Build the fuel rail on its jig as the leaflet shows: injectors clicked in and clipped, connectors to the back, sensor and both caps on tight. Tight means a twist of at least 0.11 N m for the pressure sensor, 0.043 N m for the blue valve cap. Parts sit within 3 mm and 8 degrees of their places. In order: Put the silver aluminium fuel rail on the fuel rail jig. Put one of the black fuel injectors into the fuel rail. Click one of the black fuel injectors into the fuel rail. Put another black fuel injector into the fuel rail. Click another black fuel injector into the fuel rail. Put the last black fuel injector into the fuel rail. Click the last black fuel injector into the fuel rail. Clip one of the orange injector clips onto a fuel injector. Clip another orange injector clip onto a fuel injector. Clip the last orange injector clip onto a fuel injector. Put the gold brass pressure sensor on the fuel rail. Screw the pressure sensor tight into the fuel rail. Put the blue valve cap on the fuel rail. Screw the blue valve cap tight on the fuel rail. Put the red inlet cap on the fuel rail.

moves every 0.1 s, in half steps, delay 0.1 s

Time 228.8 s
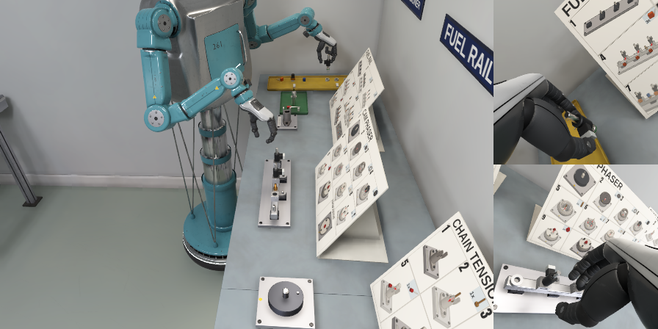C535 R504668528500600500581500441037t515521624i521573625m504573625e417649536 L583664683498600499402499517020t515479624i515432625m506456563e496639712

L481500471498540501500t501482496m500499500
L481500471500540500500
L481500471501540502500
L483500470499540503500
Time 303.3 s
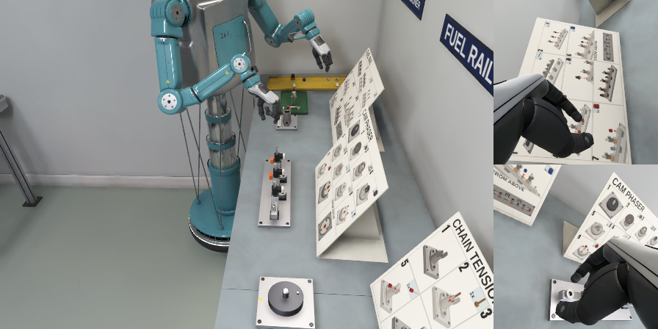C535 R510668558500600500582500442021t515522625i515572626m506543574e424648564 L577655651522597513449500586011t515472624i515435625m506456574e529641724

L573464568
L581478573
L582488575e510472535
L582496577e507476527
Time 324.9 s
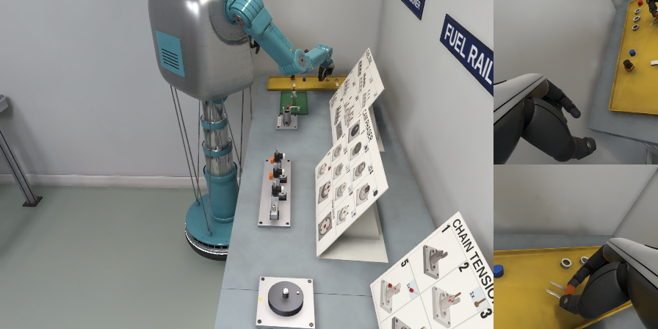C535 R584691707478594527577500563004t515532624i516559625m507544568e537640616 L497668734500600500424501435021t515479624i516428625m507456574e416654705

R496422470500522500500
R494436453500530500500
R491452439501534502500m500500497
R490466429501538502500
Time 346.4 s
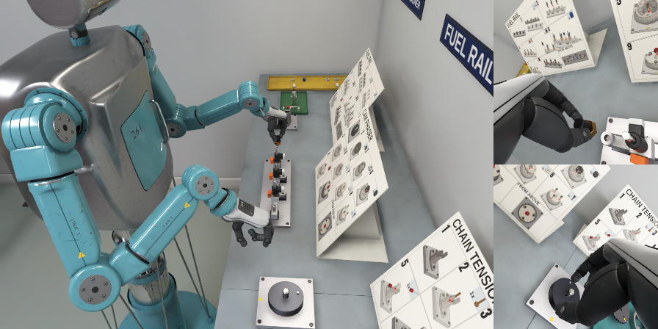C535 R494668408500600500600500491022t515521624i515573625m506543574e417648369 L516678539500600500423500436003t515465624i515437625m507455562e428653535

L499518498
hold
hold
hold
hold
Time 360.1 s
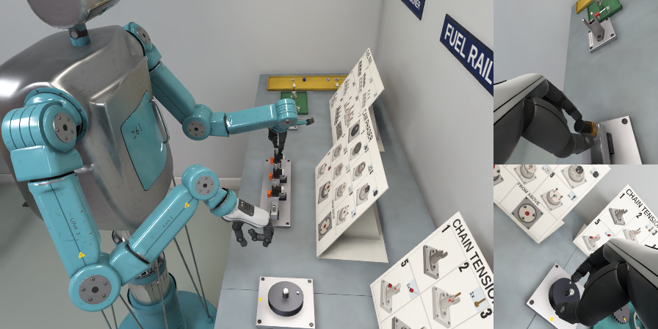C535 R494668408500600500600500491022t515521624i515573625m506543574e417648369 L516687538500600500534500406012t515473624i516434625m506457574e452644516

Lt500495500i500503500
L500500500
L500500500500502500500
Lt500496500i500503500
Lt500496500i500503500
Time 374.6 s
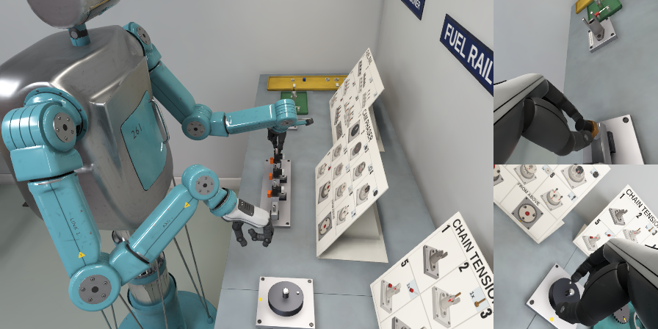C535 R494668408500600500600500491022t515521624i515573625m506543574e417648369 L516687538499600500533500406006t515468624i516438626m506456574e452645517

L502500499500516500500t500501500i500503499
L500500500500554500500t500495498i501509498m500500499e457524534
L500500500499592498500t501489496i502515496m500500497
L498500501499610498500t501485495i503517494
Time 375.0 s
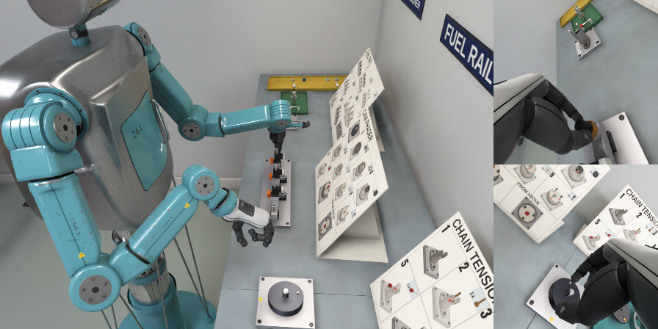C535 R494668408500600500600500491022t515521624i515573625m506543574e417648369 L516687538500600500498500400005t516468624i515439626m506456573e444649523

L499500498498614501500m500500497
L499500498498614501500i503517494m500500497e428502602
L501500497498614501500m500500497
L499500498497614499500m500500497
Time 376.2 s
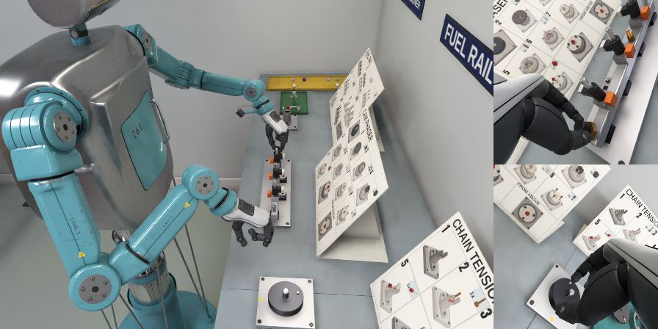C535 R494668408500600500600500491022t515521624i515573625m506543574e417648369 L516687539500600501432499573004t514467624i516440625m507456563e434626575

L499500498498608501500
L499500498498614501500
L499500498498616501500
L499500498500614500500
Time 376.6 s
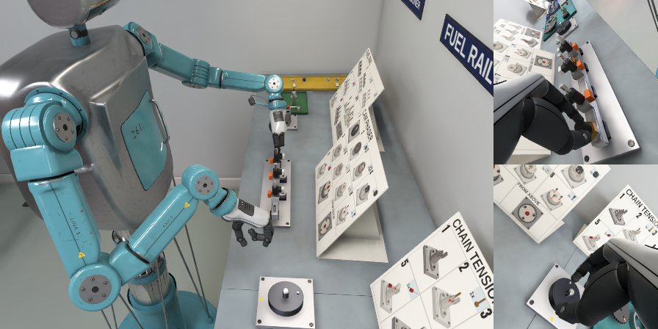C535 R494668408500600500600500491022t515521624i515573625m506543574e417648369 L516687538500600500504500600004t515468624i516441625m507456563e452625565

L499500498500614500500
L499500498502614499500t503485495i502515495m500499499
L501500497502614499500
L502498499502582499500
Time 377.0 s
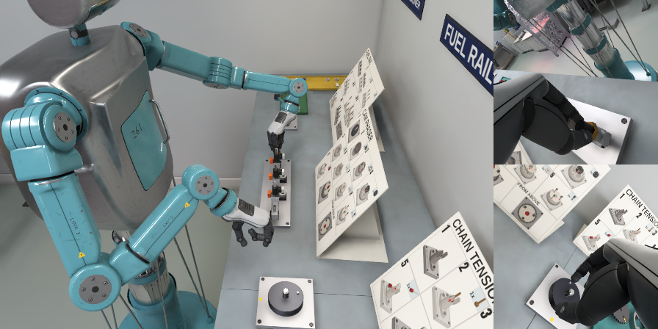C535 R494668408500600500600500491022t515521624i515573625m506543574e417648369 L516687538500600499576501566005t516468624i516441625m507455562e472617547

L500498500503538501500
hold
hold
hold
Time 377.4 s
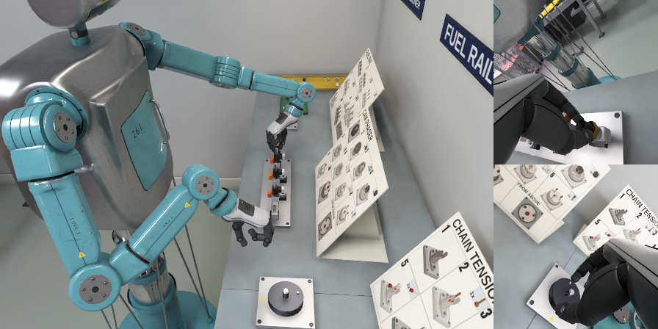C535 R494668408500600500600500491022t515521624i515573625m506543574e417648369 L516687538499600500585501552005t517468624i516441626m507455562e475615543

Lt500489497i502510497
L500500500500492500500t500498499i500502499
L500500500500454500500t500501500i500499500
L500500500502412499500t500502500i500499500e442528582
L499500503502390499500t500501500i500498500
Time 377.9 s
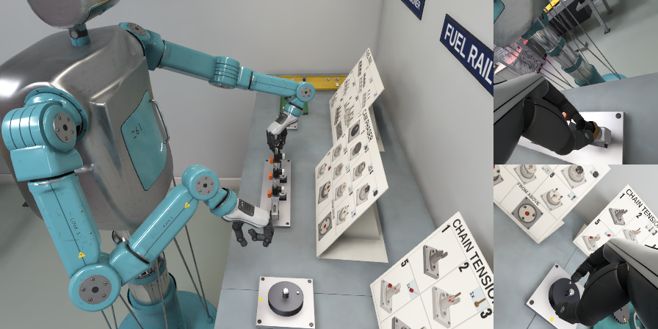C535 R494668408500600500600500491022t515521624i515573625m506543574e417648369 L516687538499600500572500569007t517470624i516440626m507455562e469618551

L497500503500386500500t501502500i500497500
L499500503497386499500t500504500i499494500m500500502
L500498500497384499500t499503500m500501507
L500498500499384498500t498501500m500501505e400504570
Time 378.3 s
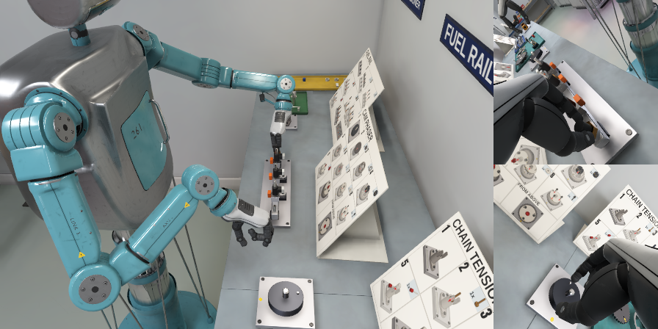C535 R494668408500600500600500491022t515521624i515573625m506543574e417648369 L516687538499600501500499600012t517473624i515435626m507455563e449625568

L501500502499386498500i500499500m499501508
L499500498499390498500e419506535
L501498496497394499500m500500505e423540500
L501498497499396498500e430560472
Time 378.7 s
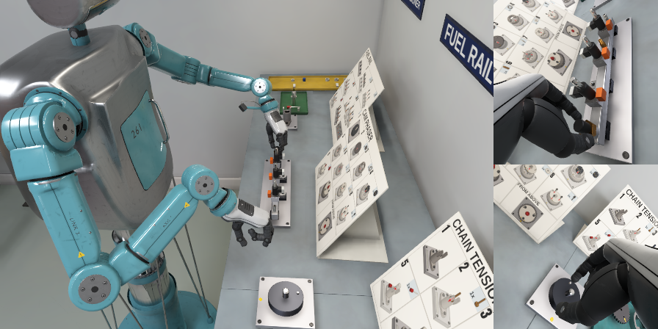C535 R494668408500600500600500491022t515521624i515573625m506543574e417648369 L516687538498600501428498569013t516473624i515433626m506457572e432627575

L500500500501396497500m500500502
L503500501501392497500
L503500501501388497500
L503500501502386499500
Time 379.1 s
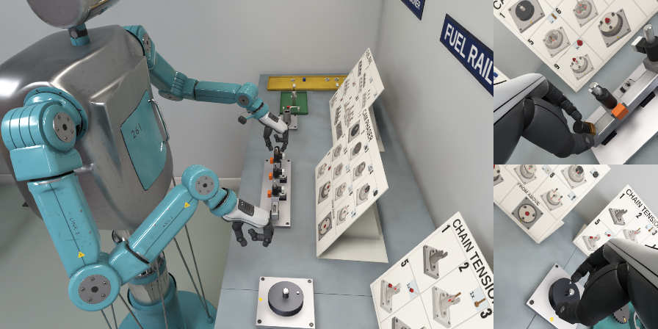C535 R494668408500600500600500491022t515521624i515573625m506543574e417648369 L516687538499600499400499501013t515473624i515433626m506457574e424641562

L501500502504386499500
L500498500504384501500
L499500498503384501500
L501500497503386501500
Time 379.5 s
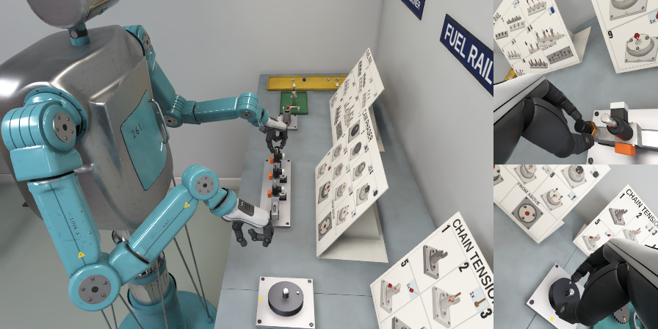C535 R494668408500600500600500491022t515521624i515573625m506543574e417648369 L516687539500600499431499428013t515473624i515433626m506457574e430651538

L501500497503386501500
L501498497503386503500e588476414
L501498497503386503500
L501498496503414501500
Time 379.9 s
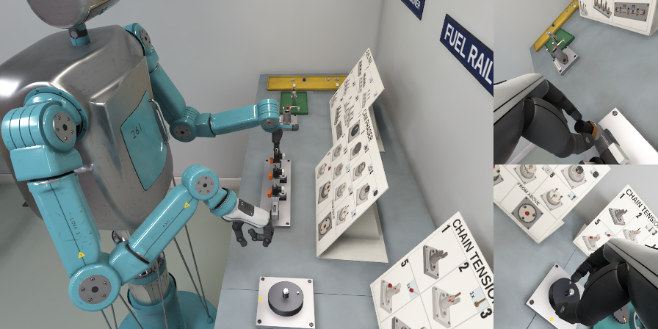C535 R494668408500600500600500491022t515521624i515573625m506543574e417648369 L516687539500600499506499400013t515473624i515433626m506457574e447647519

L500500494501460502500
L499500498501490502500
hold
hold
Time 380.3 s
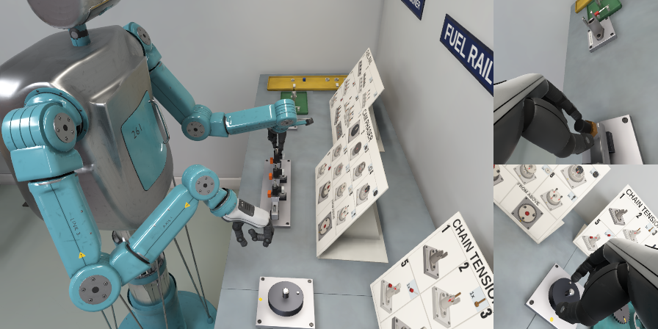C535 R494668408500600500600500491022t515521624i515573625m506543574e417648369 L516687538500600500534500406013t515473624i515433626m506457574e452645516

L499500498
Lt500499500i500502500
Lt500495500i501507500
hold
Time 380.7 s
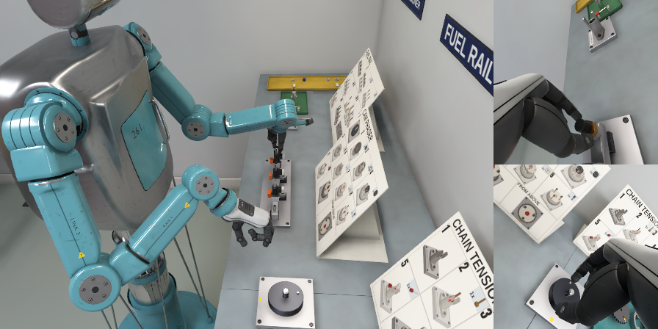C535 R494668408500600500600500491022t515521624i515573625m506543574e417648369 L516687538500600500534500406012t516473624i515434626m506457574e452645516

L502500499500502500500t499495500i500507500
Lt500495500i500502499
L500502500500502500500t500495500
L500502500500502500500t500497499i501508498
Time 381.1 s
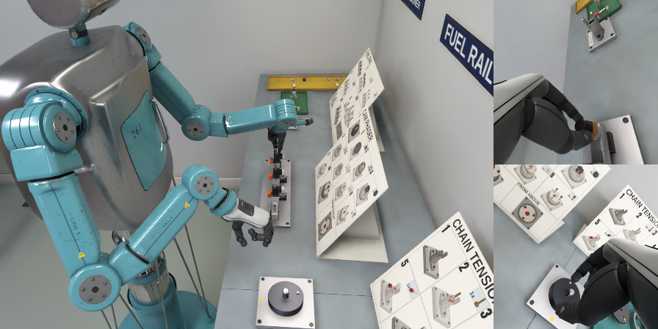C535 R494668408500600500600500491022t515521624i515573625m506543574e417648369 L516687538500600500533500406005t515468625i515438626m506457574e452645516

L500500500500530500500t501492497i502514496m500500498
L501500502500572500500t501487495i503519494m500500497
L500500500500602500500t501485495i503519494m500500497
L500500500499612498500m500500497
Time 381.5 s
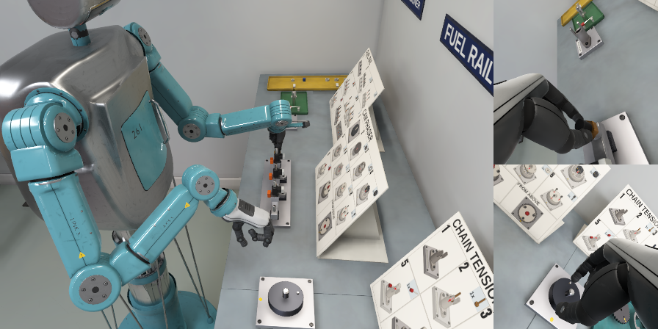C535 R494668408500600500600500491022t515521624i515573625m506543574e417648369 L516687539499600500500500400004t516467624i516440626m506457572e442650523

L499500498497614499500m500500497e419514601
L499500498498614501500t500484495m500500497
L499500498498614501500m500500497
L499500496497614499500
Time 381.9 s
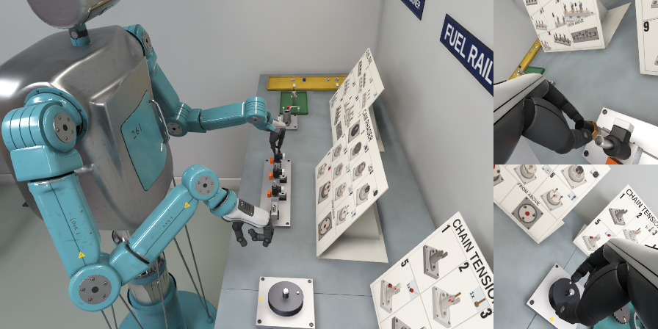C535 R494668408500600500600500491022t515521624i515573625m506543574e417648369 L516687539499600501427500432004t516467624i515440626m506456569e427650544

L499500496497614499500t501485495m500500497e471446621
L499500496498614501500
L499500496496610501500
L497500497496606501500m500500497
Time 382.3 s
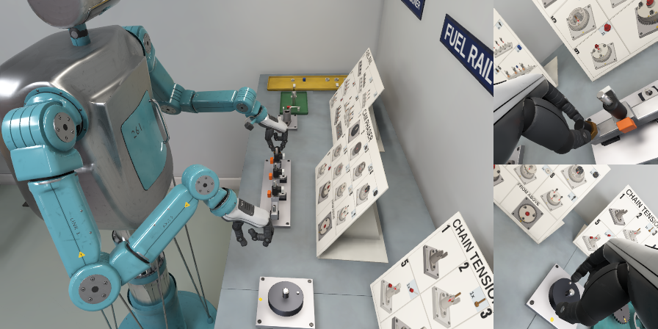C535 R494668408500600500600500491022t515521624i515573625m506543574e417648369 L516687538500600502400499507003t514466624i515439626m506456566e425637567

L497500499496602501500e543434555
L497500499496600501500e558446530
L500500500497600503500t504485495i503518493m500499499e568460508
L500500500499604503500
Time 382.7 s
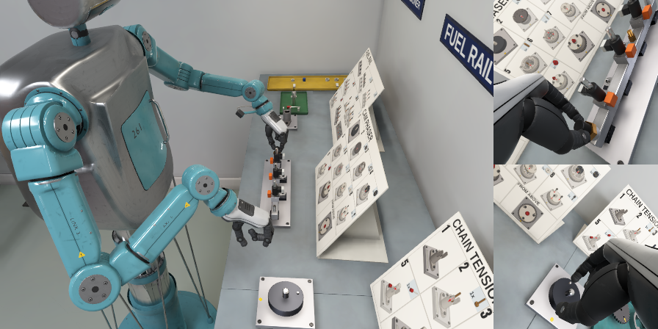C535 R494668408500600500600500491022t515521624i515573625m506543574e417648369 L516687538500600501431499572004t513467624i515440626m506456563e435625575

L500500500498610501500
L499500498497614499500
L499500498500614500500
L500500500500614500500
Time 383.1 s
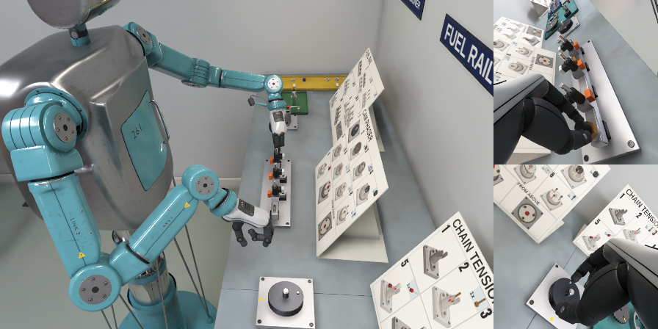C535 R494668408500600500600500491022t515521624i515573625m506543574e417648369 L516687538500600499502501600005t515468624i516441626m507455563e455624564

L500500500500614500500i503515495
L500500500502614499500
L500500500502604499500
L500498500503564501500
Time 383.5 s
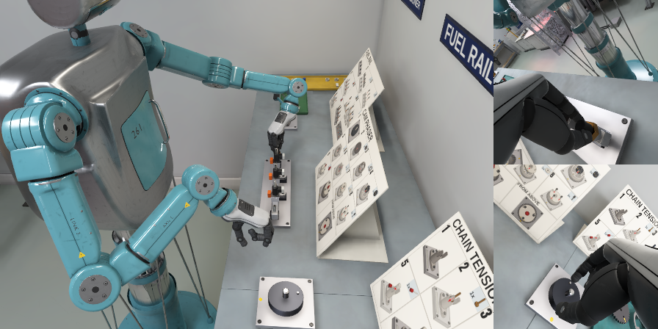C535 R494668408500600500600500491022t515521624i515573625m506543574e417648369 L516687538500600499574501567005t516468624i517441626m507455563e473616546

L500498500503524501500
hold
hold
Lt501484495
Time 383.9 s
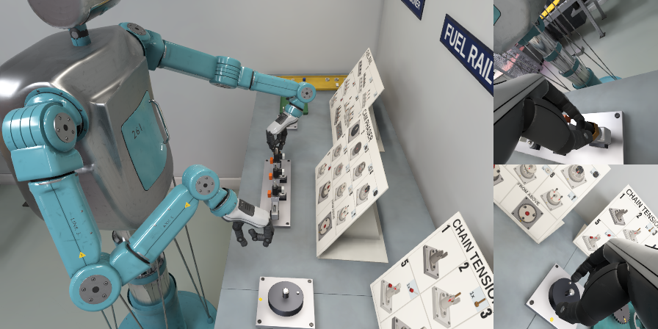C535 R494668408500600500600500491022t515521624i515573625m506543574e417648369 L516687538499600499585502552005t516468625i517441626m507455563e475615543

L501502502t500492498i500507498
L501504502502496499500t500501500i500499500
L500504500502474499500
L500506500502452499500t500502500i500499500
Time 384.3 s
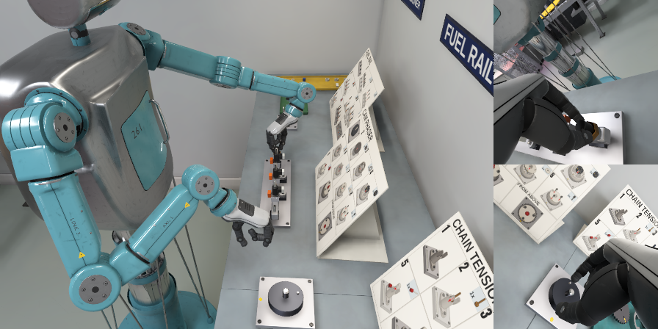C535 R494668408500600500600500491022t515521624i515573625m506543574e417648369 L516687538499600499584501554007t516469625i516440626m507455563e474616544

L501508502502440499500t500502500i500498500
L501506502500438500500t501503500i500496500
L501504502500438500500t500508499i499489499m500500502e450518556
L500504500499438498500t500508500i499488499m500501507
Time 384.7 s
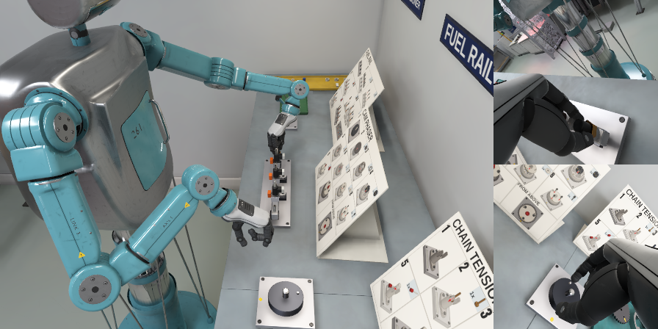C535 R494668408500600500600500491022t515521624i515573625m506543574e417648369 L516688538499600500559500581010t516472625i517438626m507455563e468620551

L498504501499438498500t499505500i499492500m500501509
L498504501500438500500i499497500m500501508
L501504502500438500500m500500505
L502504499499438498500
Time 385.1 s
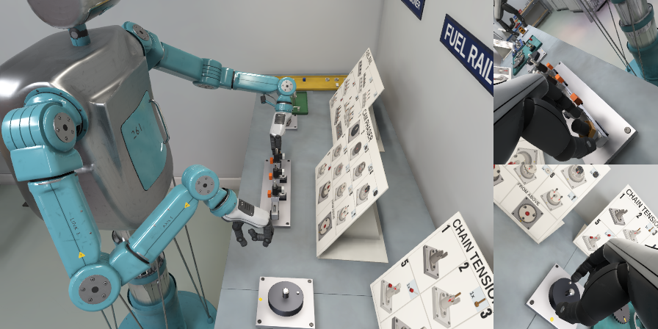C535 R494668408500600500600500491022t515521624i515573625m506543574e417648369 L516689538499600501513500599022t515479625i515427626m507457572e454624564

L500504500499438498500m500500502
L498506501498438501500
L498506501498438501500
L500504500500438500500
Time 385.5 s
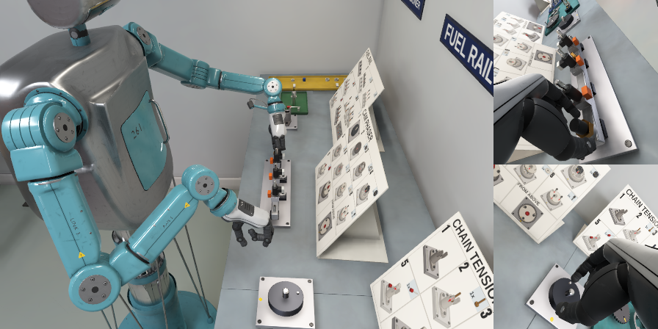C535 R494668408500600500600500491022t515521624i515573625m506543574e417648369 L516690538499600500468500595022t515479625i515427625m507457574e442626571

L500504500500438500500
L500504500499442498500
L499502498499464498500
hold
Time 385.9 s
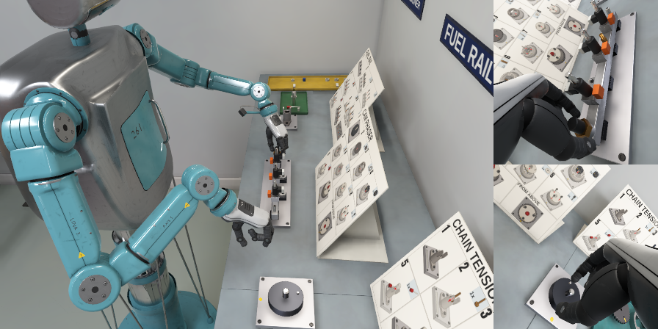C535 R494668408500600500600500491022t515521624i515573625m506543574e417648369 L516691538500600500432500574022t515479625i515427625m507457574e434626575

hold
hold
hold
hold
L499502503
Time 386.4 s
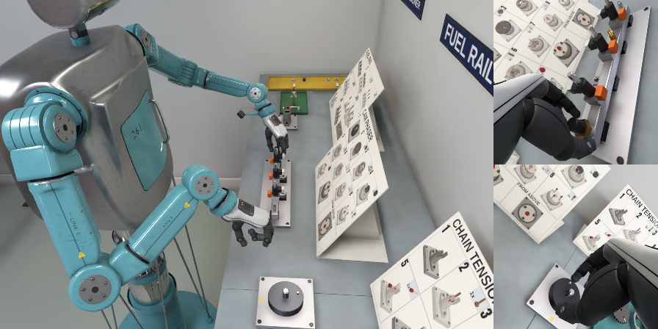C535 R494668408500600500600500491022t515521624i515573625m506543574e417648369 L516691538500600500431500572022t515479625i515427625m507457574e434626575

hold
L501502502
hold
hold
hold
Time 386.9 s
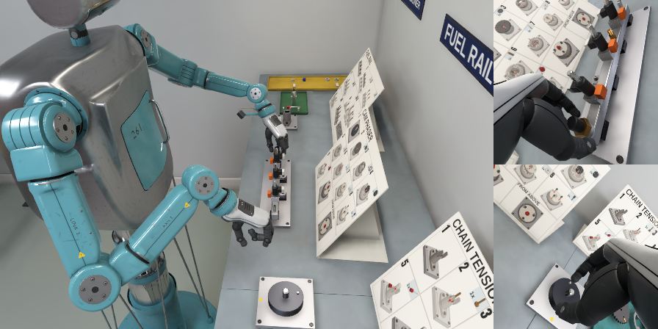C535 R494668408500600500600500491022t515521624i515573625m506543574e417648369 L516691539500600500431500572022t515479625i515427625m507457574e434626575

Lt500494500i500505500
hold
Li500505500
Lt500495500i500506500
L499500498500502500500t500495500i500505500
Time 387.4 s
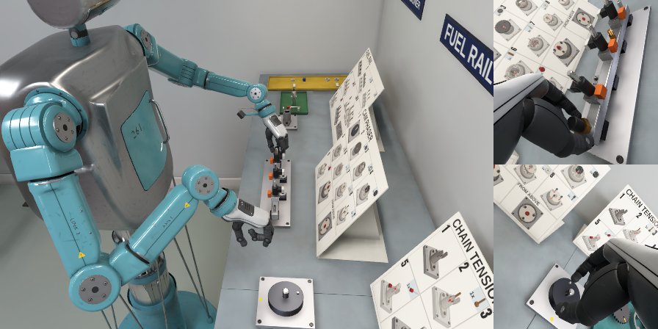C535 R494668408500600500600500491022t515521624i515573625m506543574e417648369 L516691539500600500431500572013t515473625i515433626m507457574e434626575

Lt500495500i500506500
Lt500499499i500502499
L500500500500508500500t501488496i502512496m500500498
L500502500501540502500t502477492i504522492m500500497
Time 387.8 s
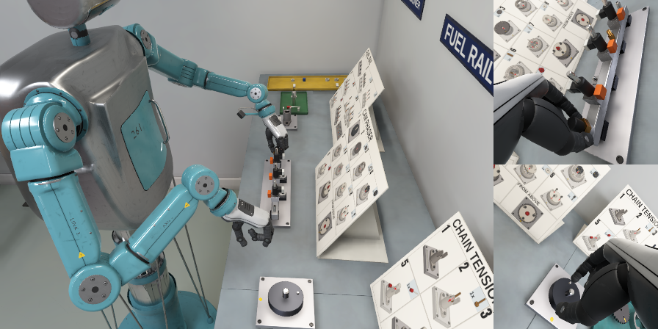C535 R494668408500600500600500491022t515521624i515573625m506543574e417648369 L516691538500600500432500573010t515472625i515436626m507457574e434626575

L500500500501576502500t503470488i505528488
L500500500498598501500i505528488m500500497
L500500500497606499500m500500497
L499500498499608498500m500500497
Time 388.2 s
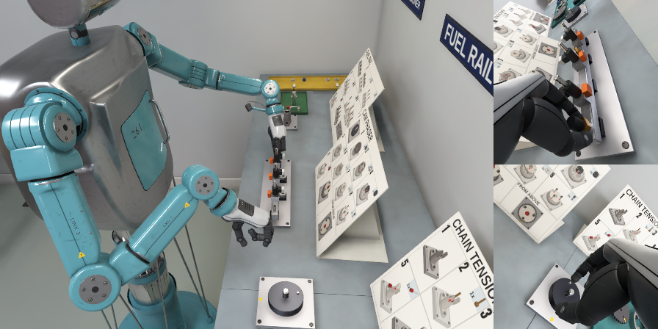C535 R494668408500600500600500491022t515521624i515573625m506543574e417648369 L516692539500600499489501599007t516469624i515437625m507456570e449626567

L501500497502610499500m500500497
L499500498503610501500
L497500499503608501500t497472489m500500497
L497500499503576501500
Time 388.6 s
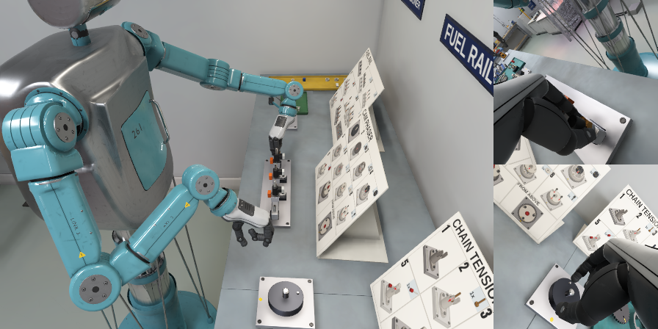C535 R494668408500600500600500491022t515521624i515573625m506543574e417648369 L516692538500600499562501579007t524469624i515437625m507456567e470619549

L496498501503534501500t491473489i505528488m500500497
hold
Lt486473489m500499498
L495500504
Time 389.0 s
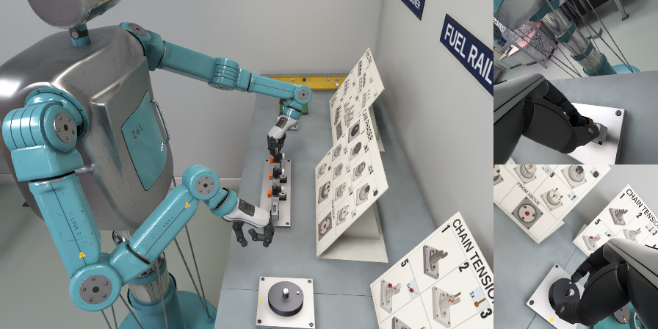C535 R494668408500600500600500491022t515521624i515573625m506543574e417648369 L516691538500600499572501569006t527468624i515437625m507456564e473617544

Lt496484495i503518494
L498500501t498497499i500503499m500501501
Lt500501500i500499500
L498502501t499501500i500498500
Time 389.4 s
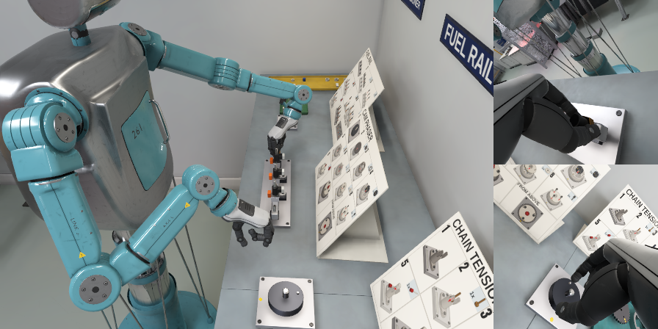C535 R494668408500600500600500491022t515521624i515573625m506543574e417648369 L516691538500600499572501569008t529470624i515436625m507456564e474617544

Lt499501500i500498500
Lt499502500i500498500
Lt495508500i500493500m500500502
Lt491513500i500489500m500502504
